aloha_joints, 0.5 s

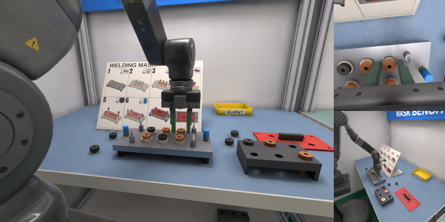R joints 6 38 100 0 42 -12, 479 -111 62, 0 0 -100, 11 -99 0, 35. Torso joints 477. Base. Camera -9 -212 265, 92 28 -28, 28 -96 -2
[0.105, 0.661, 1.751, -0.007, 0.729, -0.207, 0.32, 0.477, 0.000, 0.000, 0.000]

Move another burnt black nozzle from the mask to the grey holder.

[0.087, 0.599, 1.777, -0.007, 0.764, -0.190, 0.32, 0.477, 0.000, 0.000, 0.000]
